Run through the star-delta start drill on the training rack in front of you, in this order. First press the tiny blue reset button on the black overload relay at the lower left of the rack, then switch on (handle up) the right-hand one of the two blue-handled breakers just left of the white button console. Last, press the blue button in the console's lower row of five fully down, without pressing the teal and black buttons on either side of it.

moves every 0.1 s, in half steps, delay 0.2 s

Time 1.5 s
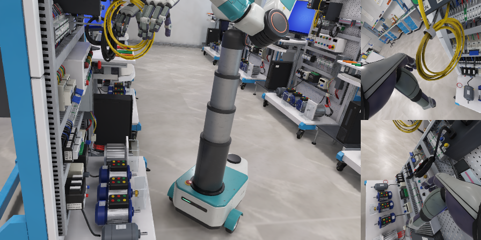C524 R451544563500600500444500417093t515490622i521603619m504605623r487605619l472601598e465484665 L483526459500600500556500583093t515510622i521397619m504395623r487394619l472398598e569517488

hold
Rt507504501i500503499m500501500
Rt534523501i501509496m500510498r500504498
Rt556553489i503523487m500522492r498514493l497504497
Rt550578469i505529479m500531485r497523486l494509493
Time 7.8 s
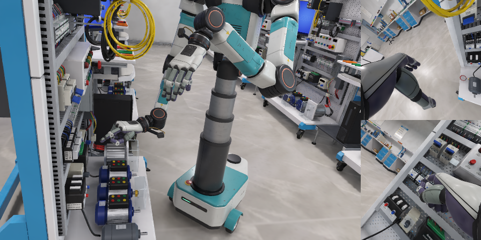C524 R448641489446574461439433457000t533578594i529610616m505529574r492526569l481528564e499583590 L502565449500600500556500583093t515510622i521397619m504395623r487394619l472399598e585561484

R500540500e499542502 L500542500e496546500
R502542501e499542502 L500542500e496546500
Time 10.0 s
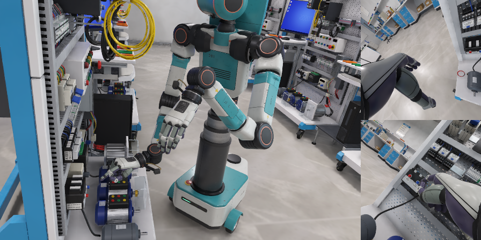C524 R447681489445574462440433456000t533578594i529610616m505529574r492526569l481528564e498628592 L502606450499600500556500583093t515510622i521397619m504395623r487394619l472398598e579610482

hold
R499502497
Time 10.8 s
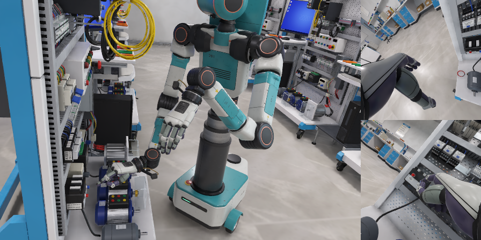C524 R443685483445574461439433457000t533578594i529610616m505529574r492526569l481528564e495627584 L502606450500600500556500583093t515510622i521397619m504395623r487394619l472398598e579610482

R478500495
R484500497
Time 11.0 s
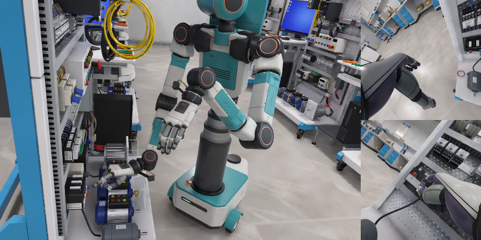C524 R440686481446574461439433457000t533578594i529610616m505529574r492526569l481528564e494626581 L502606450500600500556500583093t515510622i521397619m504395623r487394619l472398598e579610482

R487500499
R489498500
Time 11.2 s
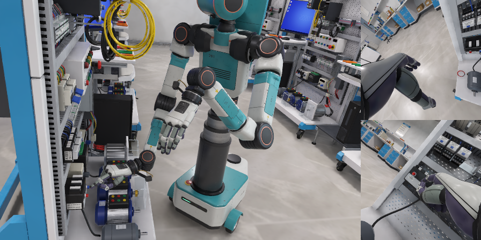C524 R439686481446574461439433457000t533578594i529610616m505529574r492526569l481528564e493626581 L502606450500600500556500583093t515510622i521397619m504395623r487394619l472398598e579610482

Ri500501499
R494500499i499502499
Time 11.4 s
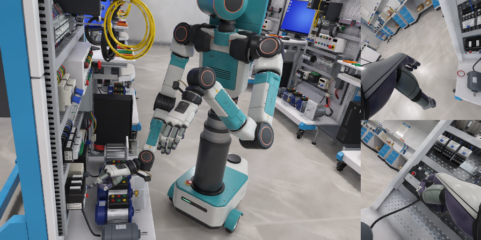C524 R438686481446574461440433457000t533578594i530608617m505529574r492526569l481528564e492626581 L502606450500600500556500583093t515510622i521397619m504395623r487394619l472398598e579610482

hold
hold
R514494502499502502500i498503499
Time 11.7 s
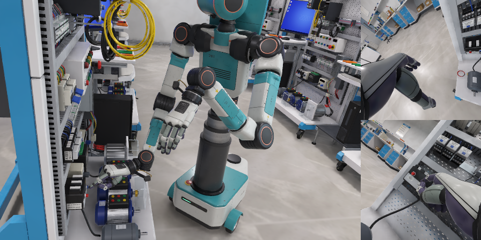C524 R438686481445574461440433457000t533578594i530608616m505529574r492526569l481528564e492626581 L502606450500600500556500583093t515510622i521397619m504395623r487394619l472398598e579610482

R536484507498502504500i498504499
R552460510498504505500
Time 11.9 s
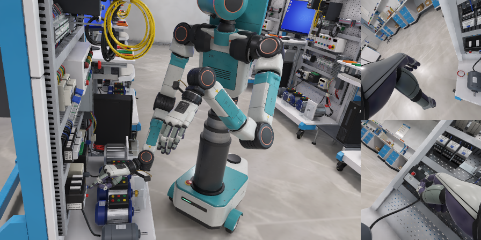C524 R439685481445573460440432457000t533578594i529609616m505529574r492526569l481528564e493626581 L502606449500600500556500583093t515510622i521397619m504395623r487394619l472398598e579610482

R556436512494506508500i501500500
R546414510492504512500e512504542
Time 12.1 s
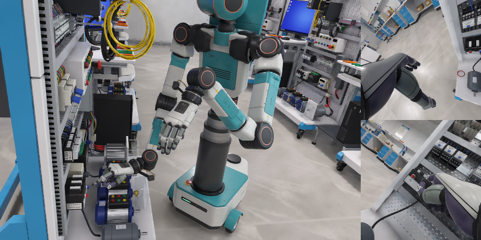C524 R446679483442571460442430459000t533578594i528612615m505529574r492526569l481528564e496627585 L502606449500600500556500583093t515510622i521397619m504395623r487394619l472398598e579610482

R533402508492504512500e480498539
R523398508492506512500i500499500e482496531
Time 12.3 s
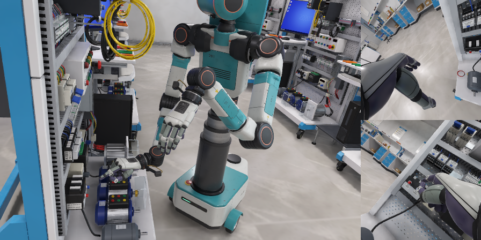C524 R451669484438567459444426462000t533578594i529611616m505529574r492526569l481528564e498628589 L502606450500600500556500583093t515510622i521397619m504395623r487394619l472398598e579610482

R513394506492506512500
R502392505492504512500
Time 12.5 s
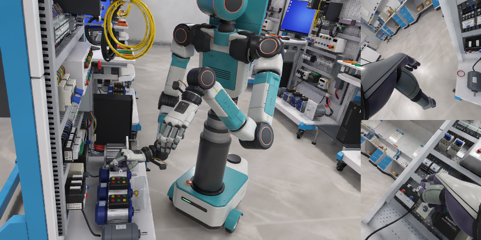C524 R453657485434563459447423466000t533578594i529610616m505529574r492526569l481528564e496627593 L502606450500600500556500583093t515510622i521397619m504395623r487394619l472398598e579610482

R494392504492504512500
R487392501492506512500
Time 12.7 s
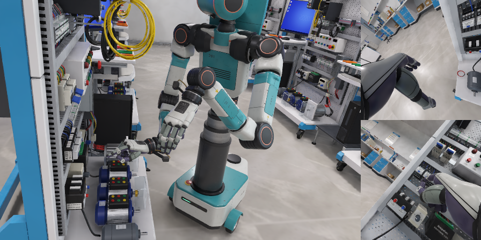C524 R453648485432560458449420468000t533578594i529610616m505529574r492526569l481528564e497627595 L502606450500600500556500583093t515510622i521397619m504395623r487394619l472398598e579610482

R481394498492506512500
R475396498492504512500e478498490
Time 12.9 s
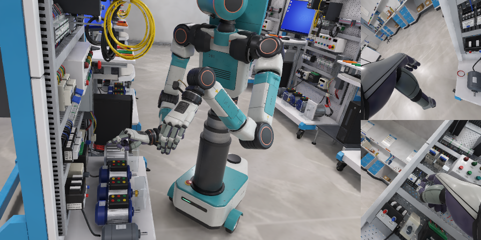C524 R451636485429556458451417471000t533578594i529610616m505529574r492526569l481528564e496627596 L502606450500600500556500583093t515510622i521397619m504395623r487394619l472398598e579610482

R467398496492504512500e483498484
R454404495492504512500e486498478
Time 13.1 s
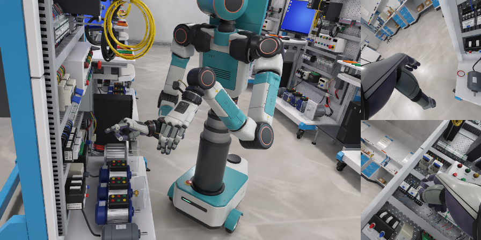C524 R449625485426552458455415474000t533578594i529610616m505529574r492526569l481528564e494627594 L502606450500600500556500583093t515510622i521397619m504395623r487394619l472398598e579610482

R446414493492504512500e475494473
R447434492496504509500e467492476
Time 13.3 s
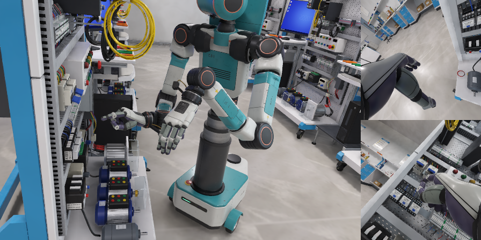C524 R444614484423548458458412477000t533578594i529610616m505529574r492526569l481528564e493627592 L502606450500600500556500583093t515510622i521397619m504395623r487394619l472398598e579610482

R450454493
R459472493
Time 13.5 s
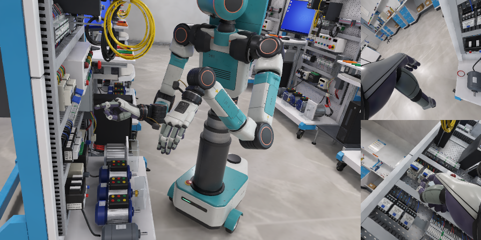C524 R436605483421544458461410479000t533578594i529610616m505529574r492526569l481528564e489626589 L502606450500600500556500583093t515510622i521397619m504395623r487394619l472398598e579610482

R468484494
R477488496
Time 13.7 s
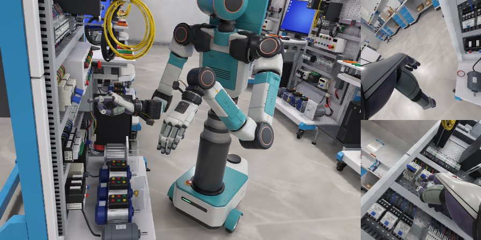C524 R433603482420544458461410479000t533578594i529610616m505529574r492526569l481528564e486625588 L502606450500600500556500583093t515510622i521397619m504395623r487394619l472398598e579610482

R483486499
R489482500
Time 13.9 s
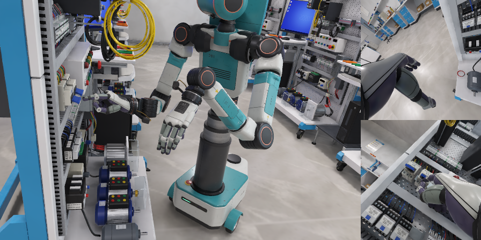C524 R429601482420544458461410480000t533578594i529610616m505529574r492526569l481528564e485625587 L502606450500600500556500583093t515510622i521397619m504395623r487394619l472398598e579610482

R495478498
R498476499
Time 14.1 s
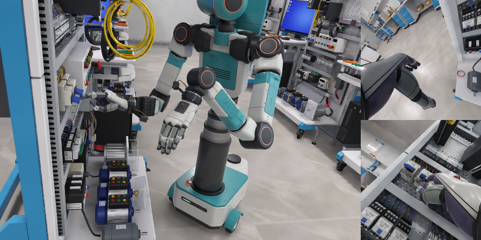C524 R428600482420544458461410480000t533578594i529610616m505529574r492526569l481528564e484624586 L502606450500600500556500583093t515510622i521397619m504395623r487394619l472398598e579610482

R500478500
R501486503
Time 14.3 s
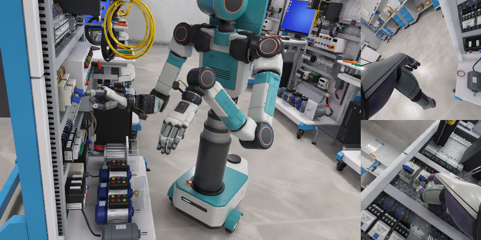C524 R428597481420544458461410479000t533578594i529608616m505529574r492526569l481528564e483624585 L502606449500600500556500583093t515510622i521397619m504395623r487394619l472398598e579610482

hold
hold
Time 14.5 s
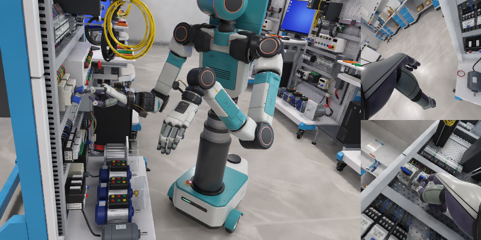C524 R428596481420544458461410479000t533578594i529609616m505529574r492526569l481528564e483624585 L502606450500600500556500583093t515510622i521397619m504395623r487394619l472399598e579610482

R500498500
hold
Ri500502500
hold
R500496500i500503499
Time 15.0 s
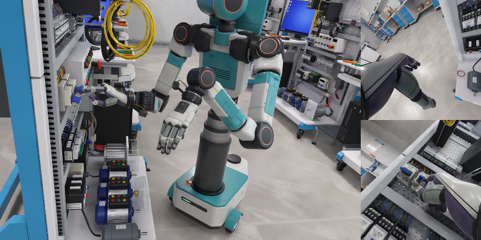C524 R428595481420544458461410480000t533578594i529609616m505529574r492526569l481528564e483624585 L502606450500600500556500583093t515510622i521397619m504395623r487394619l472398598e579610482

Ri499498500
Ri500503498
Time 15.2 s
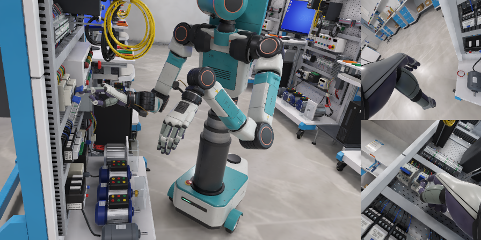C524 R428595481420544458461410479000t533578594i529609617m505529574r492526569l481528564e483624585 L502606450500600500556500583093t515510622i521397619m504395623r487394619l472398598e579610482

hold
Ri500505498
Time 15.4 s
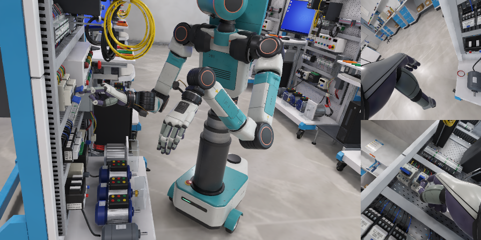C524 R428595481420544458461410480000t533578594i528608617m505529574r492526569l481528564e483624585 L502606450500600500556500583093t515510622i521397619m504395623r487394619l472398598e579610482

R511500505497500501500i500505498
R527500512497502503500i500505497
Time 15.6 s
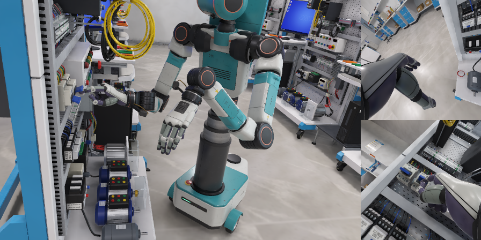C524 R428595481420544458461410479000t533578594i529608617m505529574r492526569l481528564e483624585 L502606450500600500556500583093t515510622i521397619m504395623r487394619l472398598e579610482

R542502528498504504500i501505498
R549506548498506504500i500501499e527508543
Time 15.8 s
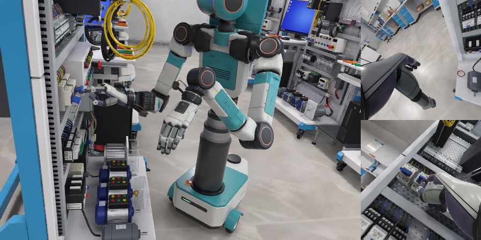C524 R430595482420543458462410481000t533578594i529610616m505529574r492526569l481528564e485625586 L502606449500600500556500583093t515510622i521397619m504395623r487394619l472398598e579610482

R543506570498506505500i500498501
R531506588497508507500i500497501
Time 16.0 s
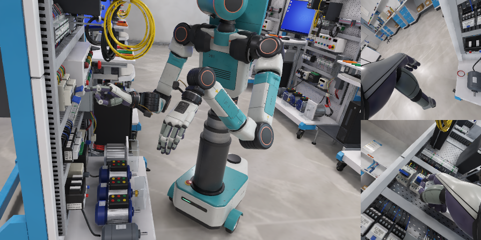C524 R436596488418541460463409482000t533578594i529614614m505529574r492526569l481528564e488626590 L502606449500600500556500583093t515510622i521397619m504395623r487394619l472398598e579610482

R515506599498508510500i500498501
R505504601496508509500
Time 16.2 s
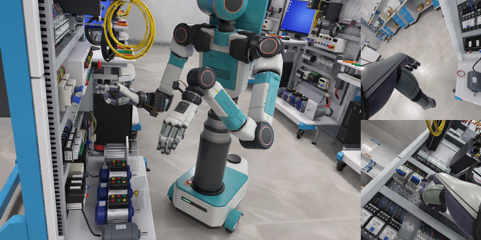C524 R439596495417539461464408484000t533578594i529612615m505529574r492526569l481528564e491626599 L502606450500600500556500583093t515510622i521397619m504395623r487394619l472398598e579610482

R494502601497508507500e498474598
R486502601497510507500e490466596
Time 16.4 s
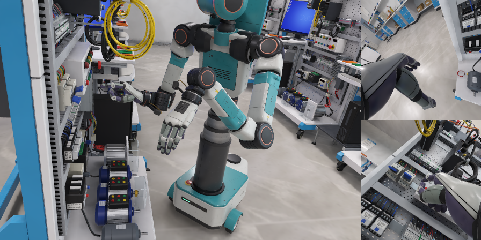C524 R440597506415536463467407486000t533578594i529611615m505529574r492526569l481528564e492624610 L502606450500600500556500583093t515510622i521397619m504395623r487394619l472398598e579610482

R475502600496510509500e489460594
R466502596496508509500
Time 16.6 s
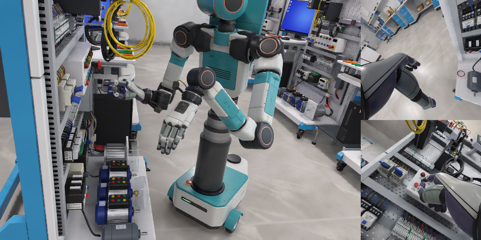C524 R439597517413533465469406488000t533578594i529610615m505529574r492526569l481528564e491620621 L502606450500600500556500583093t515510622i521397619m504395623r487394619l472398598e579610482

R457500586498506505500
R449500569
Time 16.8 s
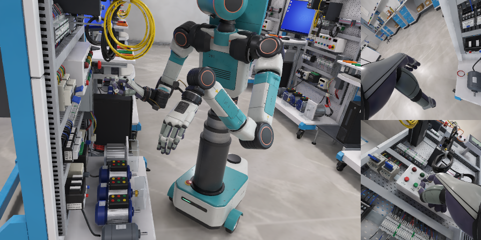C524 R436597528411530467472405490000t533578594i529610615m505529574r492526569l481528564e489615631 L502606450500600500556500583093t515510622i521397619m504395623r487394619l472398598e579610482

R449500545501504503500
R453500521
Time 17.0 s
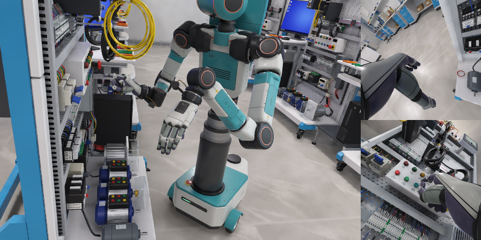C524 R431597537410528468473404491000t533578594i529610615m505529574r492526569l481528564e487609639 L502606450500600500556500583093t515510622i521397619m504395623r487394619l472398598e579610482

R463498505
R474498499
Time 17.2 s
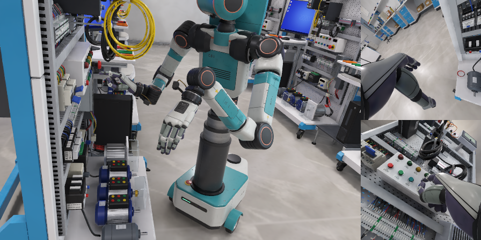C524 R425597541409527469474404491000t533578594i529610615m505529574r492526569l481528564e485607640 L502606449500600500556500583093t515510622i521397619m504395623r487394619l472398598e579610482

R481498498
R483500499
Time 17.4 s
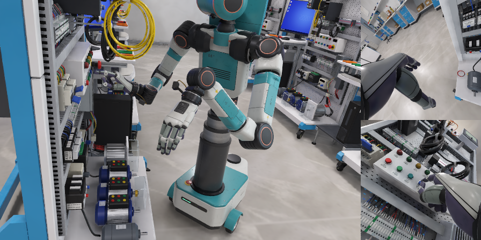C524 R421597540409527469474404491000t533578594i529610615m505529574r492526569l481528564e483607640 L503606450500600500556500583093t515510622i521397619m504395623r487394619l472398598e579610482

R488500501
hold
